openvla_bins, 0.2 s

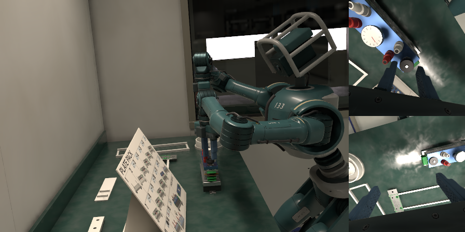R 130 -31 1612, 8 97 21, -1 22 -98, 110. L 130 142 1391, 8 97 22, 55 14 -82, 38. Base. Camera 1365, -8 -97 -21

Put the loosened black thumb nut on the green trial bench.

128 128 128 128 128 128 255 128 128 129 135 211 146 87 128 128 128
